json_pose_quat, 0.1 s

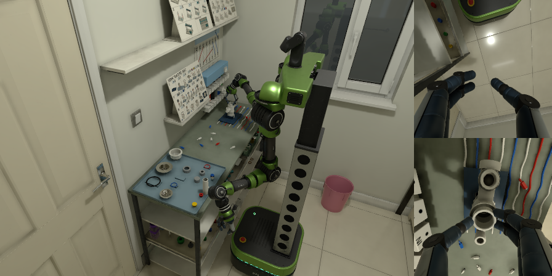R 589 -614 930, -1 0 -100, -99 -16 1, 32, tips 0 -24 144, 12 25 146, -12 24 146. L 160 477 765, 0 0 -100, -94 35 0, 26, tips 0 22 146, 12 -21 146, -12 -21 146. Base. Camera -167 1356 1980, 37 -74 -56, -89 -45 0
{"right": {"position": [0.589, -0.614, 0.930], "rotation": [0.002, 0.760, -0.649, -0.003], "gripper": 0.032, "thumb": [0.000, -0.024, 0.144], "index": [0.012, 0.025, 0.146], "middle": [-0.012, 0.024, 0.146]}, "left": {"position": [0.160, 0.477, 0.765], "rotation": [0.000, 0.571, -0.821, -0.002], "gripper": 0.026, "thumb": [0.000, 0.022, 0.146], "index": [0.012, -0.021, 0.146], "middle": [-0.012, -0.021, 0.146]}, "base": [0.000, 0.000, 0.000]}

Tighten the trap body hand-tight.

{"right": {"position": [0.589, -0.614, 0.931], "rotation": [0.001, 0.760, -0.650, -0.003], "gripper": 0.035, "thumb": [0.000, -0.027, 0.144], "index": [0.012, 0.027, 0.146], "middle": [-0.012, 0.027, 0.147]}, "left": {"rotation": [0.001, 0.571, -0.821, -0.002]}}
